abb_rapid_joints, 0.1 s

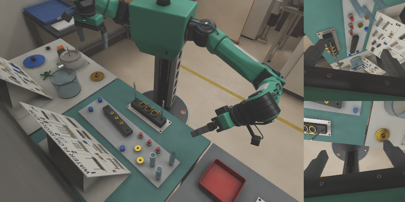R joints 132 37 -100 105 -54 97 -113, 481 -141 359, 0 0 -100, 0 -100 0, 110. L joints 71 63 -46 84 111 -93 81, 624 404 241, 16 -62 -77, 80 -38 47, 110. Torso joints 594. Camera 1052 388 826, -60 -26 -75, -42 91 2
T_ROB_R: MoveAbsJ [131.9,36.7,-100.0,104.7,-54.0,96.8,-112.7], vmax, fine, tool0;
T_ROB_R: g_MoveTo 110.0;
T_ROB_L: MoveAbsJ [71.3,62.9,-45.6,84.2,111.3,-93.1,81.2], vmax, fine, tool0;
T_ROB_L: g_MoveTo 110.0;
Set_torso [594.2];

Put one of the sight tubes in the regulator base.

T_ROB_R: MoveAbsJ [131.9,36.7,-100.0,104.8,-54.0,96.8,-112.7], vmax, fine, tool0;
T_ROB_L: MoveAbsJ [79.5,56.1,-56.6,79.6,109.7,-94.4,79.0], vmax, fine, tool0;
